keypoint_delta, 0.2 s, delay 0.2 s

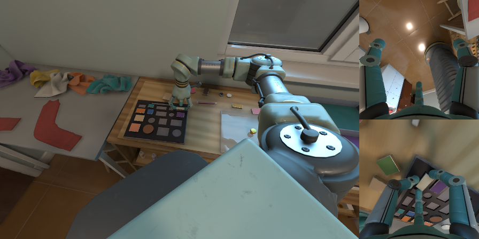R 7 558 491, -3 100 3, -12 3 -99, 33, tips 0 -8 147, 29 15 147, -29 16 147. L -646 257 -23, 0 100 0, 20 0 98, 142, tips 0 82 147, 71 -41 147, -71 -41 147. Base. Head -34 54. Camera 599, 0 81 58, 100 0 0

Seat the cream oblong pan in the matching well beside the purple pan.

R501501502497500489503500518i491499498m509498498 L500500500 B500500500
